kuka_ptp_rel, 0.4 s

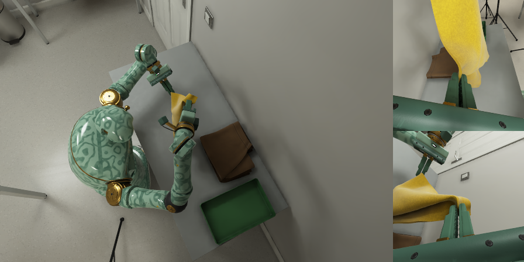R joints 138 21 -48 76 -96 90 -103, 492 8 1352, 27 89 -38, 25 31 92, 5. L joints 106 47 -21 120 145 -117 31, 444 165 1174, 44 -70 -56, -88 -22 -42, 3. Torso joints 151. Base. Camera 391 -391 2224, 12 31 -94, 98 -19 6

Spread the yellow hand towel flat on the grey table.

R: PTP_REL {A1 2.14, A2 -0.01, A3 -4.60, A4 4.44, A5 -8.54, A6 -3.14, A7 13.13}
R: GRIP(4.1)
L: PTP_REL {A1 11.70, A2 2.77, A3 -7.82, A4 -6.33, A5 5.11, A6 -11.44, A7 1.65}
L: GRIP(0.6)
